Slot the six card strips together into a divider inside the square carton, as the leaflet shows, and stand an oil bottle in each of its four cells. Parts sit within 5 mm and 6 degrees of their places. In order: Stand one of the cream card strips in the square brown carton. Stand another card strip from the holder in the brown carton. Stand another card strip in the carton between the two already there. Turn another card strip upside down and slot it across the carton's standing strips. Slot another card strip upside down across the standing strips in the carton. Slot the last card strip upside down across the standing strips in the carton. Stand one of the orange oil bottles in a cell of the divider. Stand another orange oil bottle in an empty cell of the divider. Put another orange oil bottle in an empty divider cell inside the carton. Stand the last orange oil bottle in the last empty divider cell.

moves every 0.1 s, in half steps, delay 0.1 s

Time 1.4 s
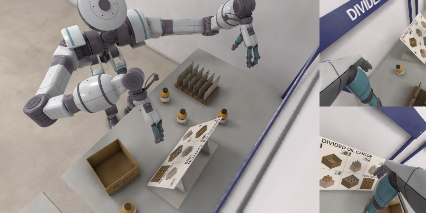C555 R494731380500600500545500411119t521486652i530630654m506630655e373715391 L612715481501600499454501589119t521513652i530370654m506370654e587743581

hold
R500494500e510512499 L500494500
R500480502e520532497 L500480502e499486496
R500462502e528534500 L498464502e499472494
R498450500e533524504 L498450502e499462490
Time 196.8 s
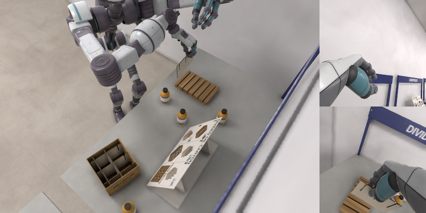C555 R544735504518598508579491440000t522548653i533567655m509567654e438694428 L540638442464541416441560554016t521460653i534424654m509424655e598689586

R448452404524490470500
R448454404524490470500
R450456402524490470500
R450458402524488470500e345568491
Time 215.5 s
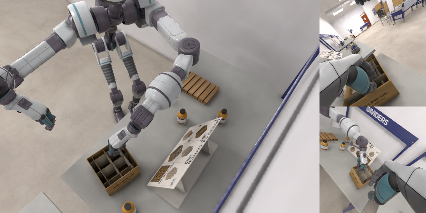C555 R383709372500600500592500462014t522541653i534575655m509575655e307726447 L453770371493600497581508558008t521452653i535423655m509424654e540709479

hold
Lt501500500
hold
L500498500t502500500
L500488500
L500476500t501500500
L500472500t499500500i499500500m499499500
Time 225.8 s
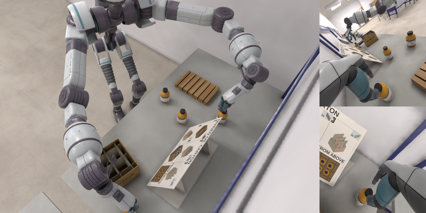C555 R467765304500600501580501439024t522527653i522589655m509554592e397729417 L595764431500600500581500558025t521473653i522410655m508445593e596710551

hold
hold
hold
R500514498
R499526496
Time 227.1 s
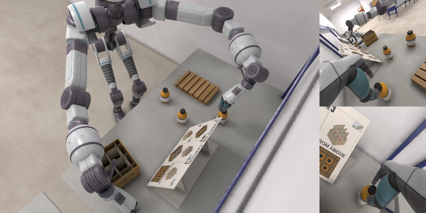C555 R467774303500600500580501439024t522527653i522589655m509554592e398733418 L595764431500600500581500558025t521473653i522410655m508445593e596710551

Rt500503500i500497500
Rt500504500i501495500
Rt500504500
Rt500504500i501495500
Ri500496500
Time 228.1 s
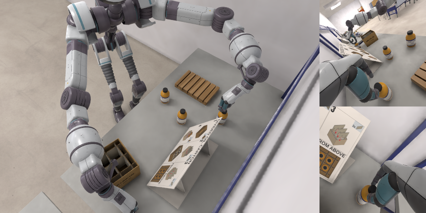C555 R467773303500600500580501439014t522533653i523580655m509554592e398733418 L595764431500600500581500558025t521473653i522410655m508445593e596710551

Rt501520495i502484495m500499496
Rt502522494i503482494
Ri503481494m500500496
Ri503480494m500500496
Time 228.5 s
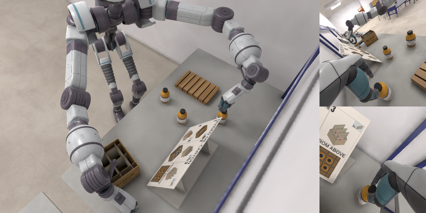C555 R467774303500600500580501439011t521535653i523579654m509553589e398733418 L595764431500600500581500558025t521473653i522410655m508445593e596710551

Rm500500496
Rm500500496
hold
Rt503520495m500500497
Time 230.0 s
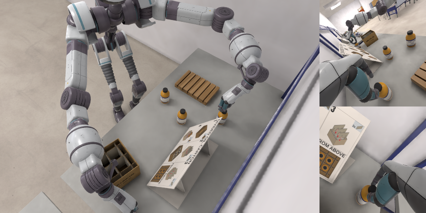C555 R467773303500600500580501439011t522535653i523579655m509554582e398733418 L595764431500600500581500558025t521473653i522410655m508445593e596710551

R497434506500494500500
R490420516500488500500
R487406520500484500500
R483404525500480500500
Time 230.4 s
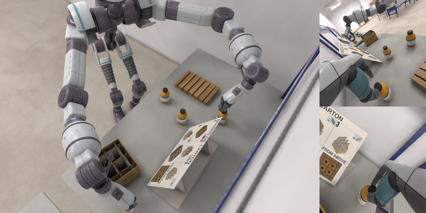C555 R466759305500600500583500444011t522535653i523579655m509554582e397728417 L595764431500600500581500558025t521473653i522410655m508445593e596710551

R483400526500478500500
R484400528502478500500e485448496
R475408540502478500500
R465422555502478500500
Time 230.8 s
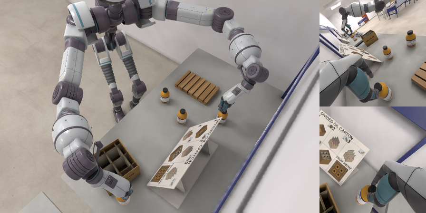C555 R462739311500600499591500458011t522535653i523579655m509554582e393720416 L595764431500600500581500558025t521473653i522410655m508445593e596710551

R455452571502476500500
R447476582502476500500
R443504587504478501500
R447520584504478499500
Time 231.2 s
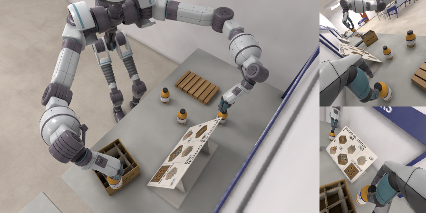C555 R453730327500600498596500474011t523535653i523579655m509554582e379725416 L595764431500600500581500558025t521473653i522410655m508445593e596710551

R455536573504480499500
R464544559504484501500
R479546537504490501500
R490538517504494499500e477520511
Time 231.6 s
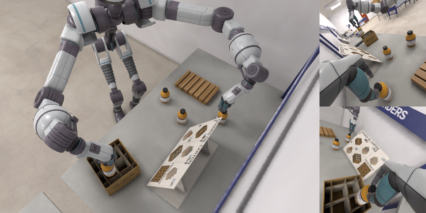C555 R444737342499600498599501486011t523535653i523579655m509554582e363737421 L595764431500600500581500558025t521473653i522410655m508445593e596710551

R497522505
R498506500
hold
hold
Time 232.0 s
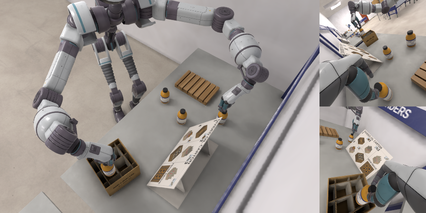C555 R443742343500600500599500488011t523535653i523579655m509554582e360740422 L595764431500600500581500558025t521473653i522410655m508445593e596710551

hold
R498506500
R496514501502500498500
R496518501
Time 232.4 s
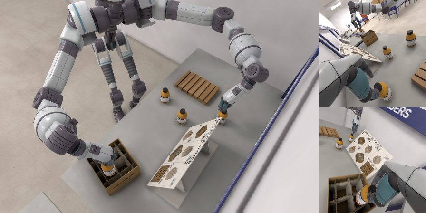C555 R443743343500600500599500488011t523535653i523579655m509554582e360740422 L595764431500600500581500558025t521473653i522410655m508445593e596710551

R498518500
R500518500
R500524500
R500536502
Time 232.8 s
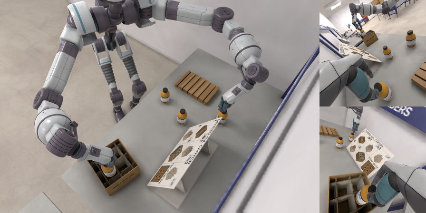C555 R443748343501600501599499488011t523535653i523579655m509554582e359744423 L595764431500600500581500558025t521473653i522410655m508445593e596710551

R500548502
R500552500
R500552500
R500552502
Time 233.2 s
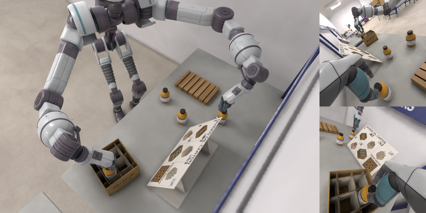C555 R443757343501600501599499488011t523535653i523579655m509554582e358748425 L595764431500600500581500558025t521473653i522410655m508445593e596710551

R500552502498500500500
R500544500
R500534500
R500522500
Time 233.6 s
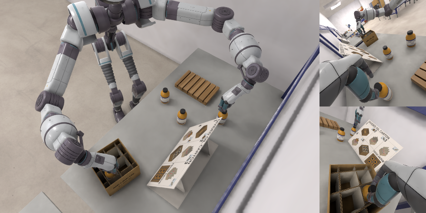C555 R443768343500600500599500488011t523535653i523579655m509554582e356753427 L595764431500600500581500558025t521473653i522410655m508445593e596710551

R500516500
R500514500
R500512502
hold
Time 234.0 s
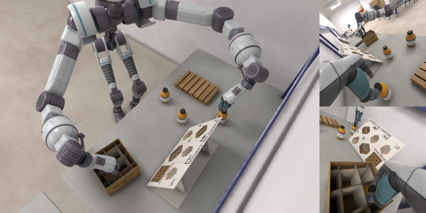C555 R443772343500600500599500488011t523535653i523579655m509554582e356755428 L595764431500600500581500558025t521473653i522410655m508445593e596710551

R500500500
hold
hold
Rt502515496i503485496
Rt501505499i501495499
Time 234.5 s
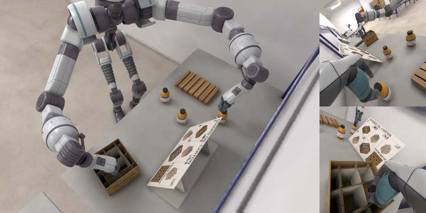C555 R443772343500600500599500488011t523535653i523579655m509554582e356755429 L595764431500600500581500558025t521473653i522410655m508445593e596710551

Rt500499500i500501500
hold
Rt500499500
Ri500500499
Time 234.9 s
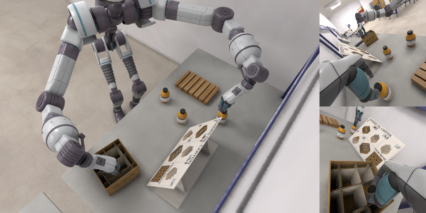C555 R443772343501600500599499488014t523533653i523581655m509554582e356755429 L595764431500600500581500558025t521473653i522410655m508445593e596710551

Rt500497500i499502500
Ri499503500
Rt500497500
hold
Rt500497500
hold
Ri500501500
R500492500
R500480500t501497500
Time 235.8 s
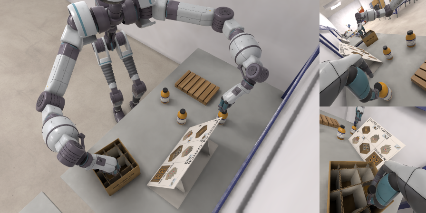C555 R443772343501600500599499488017t522531653i523583655m509554582e356755428 L595764431500600500581500558025t521473653i522410655m508445593e596710551

R500472500
R498472500t500501500m500500502
R498482500t499502500m500500506
Rt499503500i500501500m500500508
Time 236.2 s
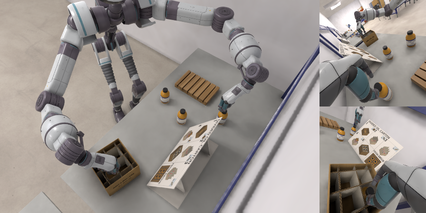C555 R443767343500600500599499488020t523529653i523584655m509554582e356753428 L595764431500600500581500558025t521473653i522410655m508445593e596710551

Rm500501507
Rm500501505
L500502500
Rm500500502 L502514502
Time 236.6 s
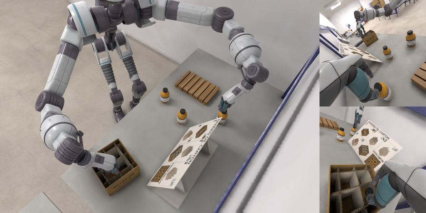C555 R443766343500600500599500488018t522531653i523585655m509554590e356753427 L595764431500600500581500558025t521473653i522410655m508445593e596710551

L503528504
Rm500500501 L503534504
L502530502
L500526500
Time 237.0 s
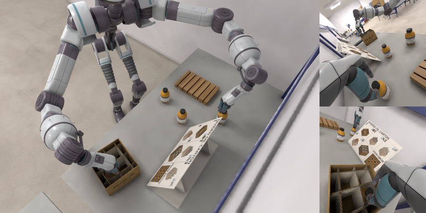C555 R443766343500600500599500488018t522531653i523585655m509554592e356753427 L596769432500600500581500558025t521473653i522410655m508445593e596713551

L500522500
L500512500
L500504500
hold
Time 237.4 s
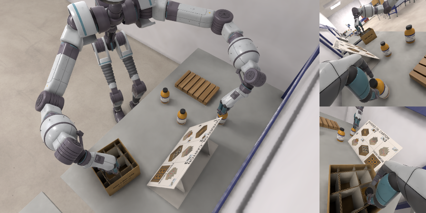C555 R443766343500600500599500488018t522531653i523585655m509554592e356753427 L596773432500600500581500558025t521473653i522410655m508445593e596715551

hold
Lt500496500i501504500
Lt500495500i501506500
Lt500495500
Lt500495500i500506500
Lt500495500i500506500
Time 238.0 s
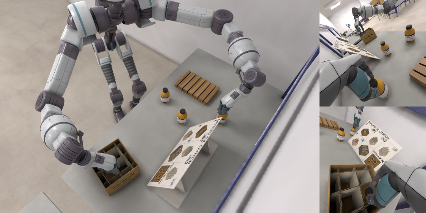C555 R443766343500600500599499488018t522531653i523585655m509554592e356753427 L596773432500600500581500558018t522469653i523415655m508445593e596715551

Li500506500
Lt500495500i500501500
Lt500493498i501508498m500500499
Lt501486496i503516495m500501496
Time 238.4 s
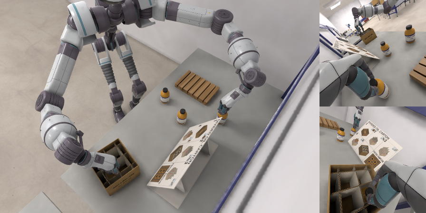C555 R443766343501600500599499488018t522531653i523585655m509554592e356753427 L596773432500600500581500558013t522465654i523418655m508445593e596715551

Lt502480493i504523492
Lm500500496
Lt502479494m500500496
Li503521494m500500496
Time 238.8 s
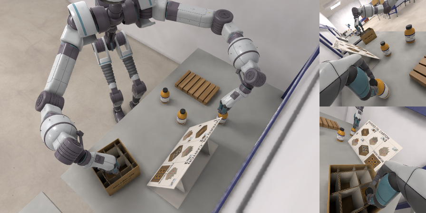C555 R443766343500600500599500488018t522531653i523585655m509554592e356753427 L596773432500600500581500558011t522465653i524421654m508446588e596715551

Lm500500496
hold
L500500500t503479494m500500497
Li503520493
hold
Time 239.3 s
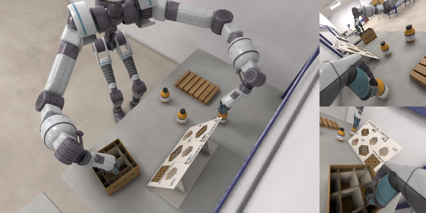C555 R443766343500600500599499488018t522531653i523585655m509554592e356753427 L596773432500600500581500558011t521465653i524421655m509446583e596715551

hold
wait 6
R500482500 L500478500e500484502
R500464500 L500454500e501474504
R494442501 L500424500500496500500e502468502
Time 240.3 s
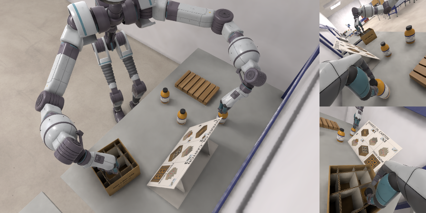C555 R443763342501600500599499488018t522531653i523585655m509554592e357751427 L596769432500600500581500558011t522465653i524421655m509446582e596712552

R482434504e491468491 L500410500500492500500e501466506
R455432510e467468498 L500394500500490500500e501458508
R426436516e448474507 L498388500500490500500e499454506
R410442520e439478512 L494388499500488500500e498456502
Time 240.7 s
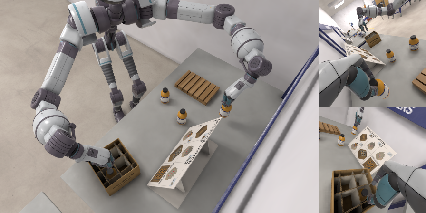C555 R437751344500600499599500488018t522531653i523585655m509554592e354746426 L596751432500600500578500563011t522465653i524421655m509446582e596706553

R410440520 L491386495500488500500e497454496
R410440518 L484390490500486500500e495452491
R412442518 L474396483502486500500e490452489
R410438518 L454404472500486500500e489456481
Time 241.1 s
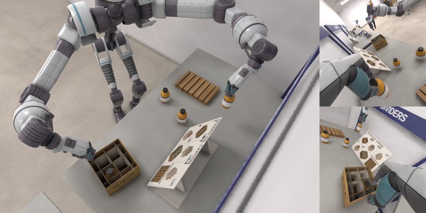C555 R417738349501600499599499488018t522531653i523585655m509554592e341742429 L593727430500600500571500570011t522465653i524421655m509446582e595697553

R410442520 L437420464500484498500e487458480
R410440518 L421438454500484498500e486466470
R412444518 L413458451500486500500e484470470
R415440516502500502500 L408474446500486500500e483476462
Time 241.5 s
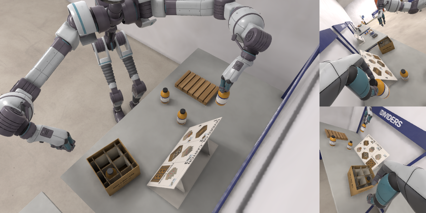C555 R398725353501600499599499488018t522531653i523585655m509554592e330736433 L579712422500600500563500578011t522465653i524421655m509446582e593688548

R424450517e460464516 L406490446500486500500e480480460
R441456514e458458518 L404494445498488500500e480480458
R457472510e472470514 L404500447498490500500e476482457
R478486505 L404498445498490500500e473478451
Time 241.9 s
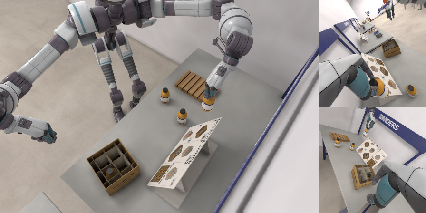C555 R383715356500600500599500488018t522531653i523585655m509554592e321728436 L559709411500600501555499584011t522465653i524421655m509446582e588683539

R494498501 L403502443498488500500e471480449
L403502443498488500500e466478446
L404500445498488500500e464480446
L404498447498488500500e460478445
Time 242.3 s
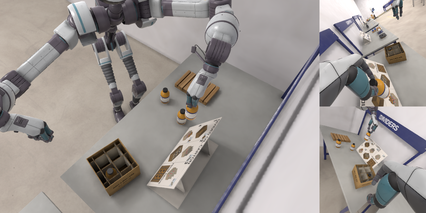C555 R382714357500600501599500488018t522531653i523585655m509554592e319726437 L538710399500600501548499588011t522465653i524421655m509446582e582678528

L402496447498488500500e454472442
L404500447500488498500e449476440
L404500445498488498500e445476439
L403504443498488500500e441476441
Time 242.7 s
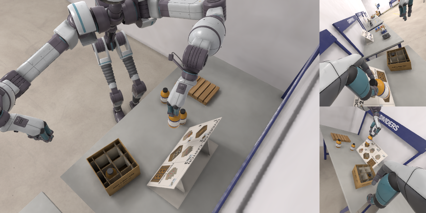C555 R382714357500600500599500488018t522531653i523585655m509554592e319726437 L517710387500600501540499592011t522465653i524421655m509446582e572673515

L404506445498488500500e437478440
L406514446498488498500e435484440
L406522446498488498500e434490443
L408532448498488500500e434498443
